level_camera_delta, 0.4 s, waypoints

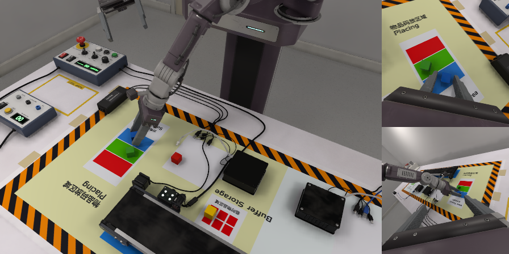R -201 441 845, 32 53 -78, -94 29 -19, 110. L -174 686 610, -46 88 -11, -24 0 97, 46. Camera 1456, 1 73 69, 100 -1 0

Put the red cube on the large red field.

R521518471509497498460 L513468495500494499500
